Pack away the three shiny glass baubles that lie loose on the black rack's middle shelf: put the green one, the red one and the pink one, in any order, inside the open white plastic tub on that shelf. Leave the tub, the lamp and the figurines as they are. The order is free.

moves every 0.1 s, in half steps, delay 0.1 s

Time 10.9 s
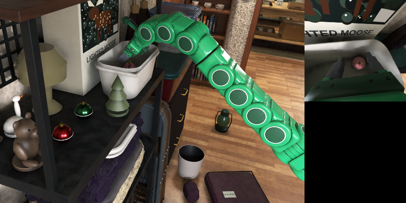C531 R479604524451568555540461583066e564592457

R483446414494484510500
R481454406493482508500
R483458405492480506500
R481468401491478505500
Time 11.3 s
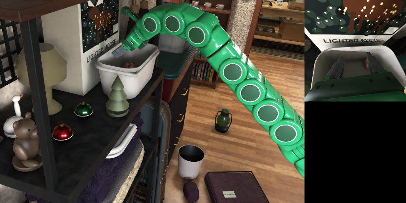C531 R475593505440566545531468589066e569583448

R478478400492478502500e505486475
R473490399491480500500
R469504401491480500500
R467516397491478500500
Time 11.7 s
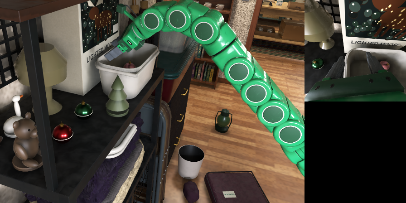C531 R469589483433568531518474595066e570579442

R471524400492480498500
R471528400492480498500
R470534402492480498518
R471536404492480498500
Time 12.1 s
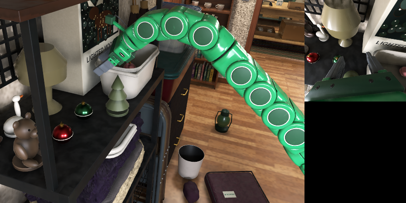C531 R462595462431570517503479598067e569579434

R472536406495480498500
R471538404495480498500
R470538407492480498500
R470538407492480498500
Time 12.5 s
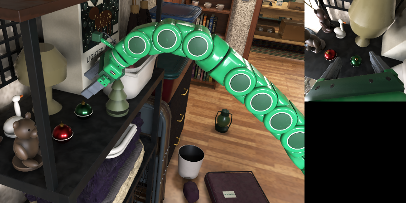C531 R455604441430572503488484598084e566581428

R471540409494482497500
R472538415494482497500
R475534427495484498500
R481526440495486498500
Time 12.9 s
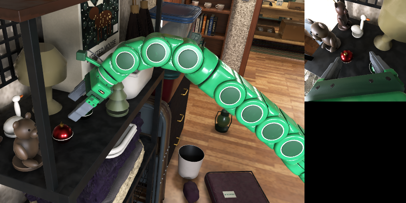C531 R448612422432573490474489596084e559588422

R486522453496490497500
R491514475
hold
hold
